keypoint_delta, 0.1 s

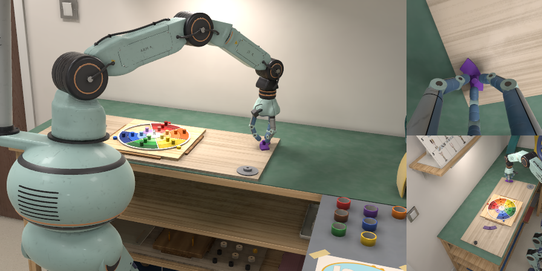R 232 690 1767, 0 100 0, -46 0 89, 21, tips 0 -18 147, 16 9 147, -16 9 147. Base. Camera 734, 1 36 93, 100 -2 0

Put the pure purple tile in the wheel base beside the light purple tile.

R500509500498500504502500496t500501499i500500500m500500500
